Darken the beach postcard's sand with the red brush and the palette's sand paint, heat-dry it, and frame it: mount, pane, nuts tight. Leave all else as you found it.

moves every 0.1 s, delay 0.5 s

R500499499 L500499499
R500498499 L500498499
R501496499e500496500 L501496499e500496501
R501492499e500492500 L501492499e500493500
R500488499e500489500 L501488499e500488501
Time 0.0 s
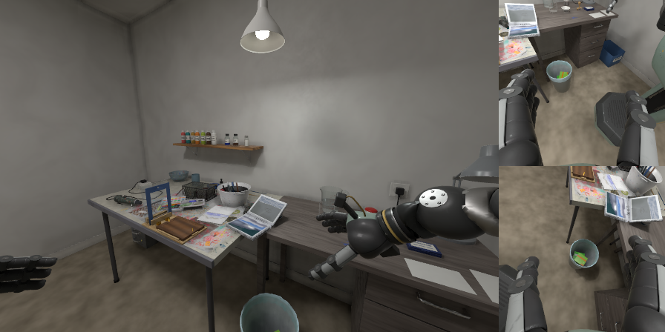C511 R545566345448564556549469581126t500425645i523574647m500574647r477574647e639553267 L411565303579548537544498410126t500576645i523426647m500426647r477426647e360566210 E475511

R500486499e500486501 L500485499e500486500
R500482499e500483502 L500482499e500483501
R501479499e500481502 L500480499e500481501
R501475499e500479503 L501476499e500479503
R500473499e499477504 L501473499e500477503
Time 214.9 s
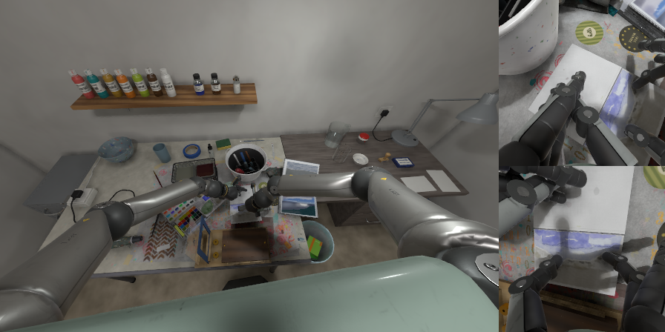C552 R502706346476594525595517526058t500462645i523603629m500538647r477602629e584600314 L490704365551579535555501417000t500478643i523497654m500468658r477489656e415606289 E491552

R510487506500500499500m500498500 L489476495r500509498
R514488508500500499500m500499500 L490479496r500508498
R516489509 L493483498r500503499
R517491508 L496489498r500501500
R514493506
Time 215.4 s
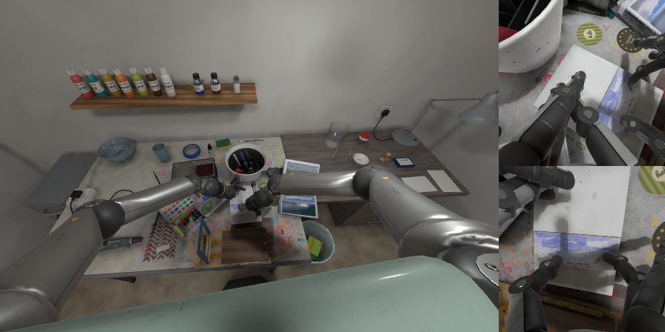C552 R503703347477594526595516526057t500462645i523603629m500537647r477602629e586599313 L487698363551579534555500417000t500478643i523497654m500468658r477483657e408602288 E491552

R510495504
hold
hold
hold
hold
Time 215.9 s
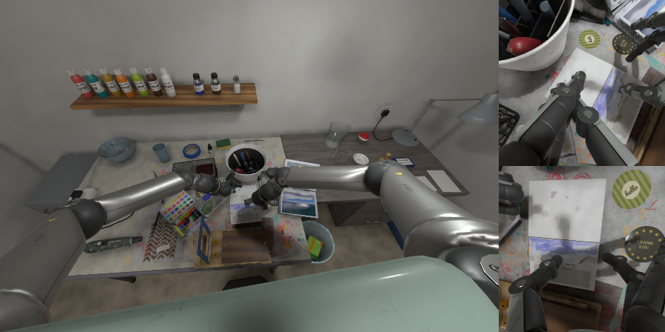C552 R511698352478594526595516526057t500462645i523603629m500536647r477602629e592594314 L484690362551579534555500417000t500478643i523497654m500468658r477490656e402599287 E491552

R498504499500503500500
R497509499500505500500 L499499498500501500500
R495513499500507500500 L496499492500505499500
R494515499500509500500 L493499485501511498500
R494515498500508500500 L490500478501516497500e489491499
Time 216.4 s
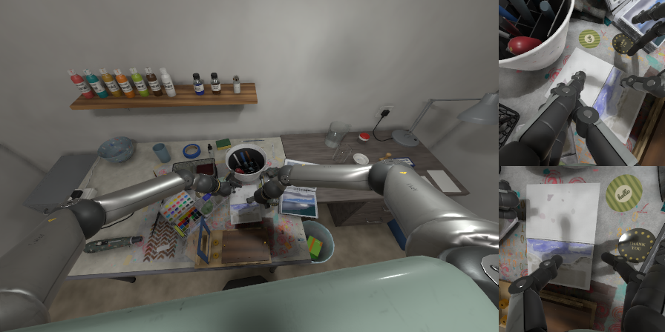C552 R512698352478594526595516526056t500462645i523603629m500536647r477602629e593594314 L484691362551579534555500417000t500478643i523497654m500468658r477491656e402599287 E491552

R495511499501505500500 L488500474501520497500
R498509499 L487499473501521497500
R499508499 L487500471500521496500
R500507499 L488499472500521496500
R500506499 L489501474500520497500
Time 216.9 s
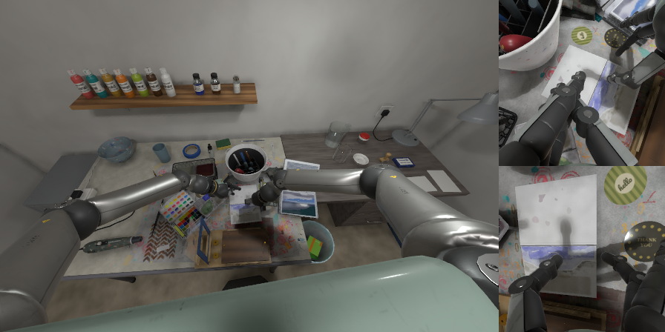C552 R510704352481594528598516514056t500462645i523603629m500536647r477602629e589598313 L482691357556578529545500411000t500478643i523497654m500468658r477491656e400599286 E491552

R500506498 L494504479501516498500
R500507498 L501507485500511498500
L507511491500506499500
Rm500500502 L511514495
R500506498499500501500 L513515497
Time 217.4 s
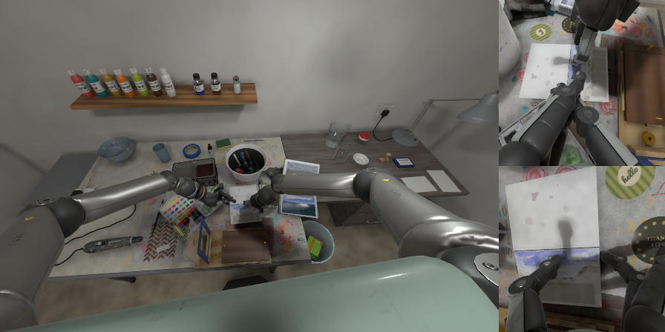C552 R509708353482594529598515512056t500462645i523603629m500536646r477602629e586601313 L475691341568573503505500400000t500478643i523497654m500468658r477491656e394593286 E491552

L513514498
Rm500501503 L508512498
Rm500502503 L504510499
L501508500
Rm500503503 L500508500
